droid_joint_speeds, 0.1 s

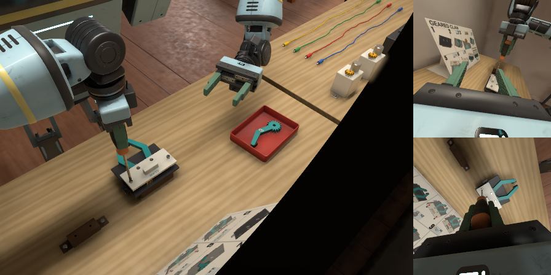R joints 123 12 -86 109 -83 93 -161, 386 13 209, 1 0 -100, -98 21 -1, 29. L joints -7 115 -17 123 -127 -58 15, 394 271 200, 42 -91 0, -91 -42 0, 66. Torso joints 407. Base. Camera 838 -115 688, -53 42 -74, 60 80 2

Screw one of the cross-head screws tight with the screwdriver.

[-0.02, -0.03, -0.02, -0.06, -0.03, -0.01, -0.04, 1.00, 0.00, 0.00, 0.00, 0.00, 0.00, 0.00, 0.00, 0.40, 0.000, 0.000, 0.000, 0.00]
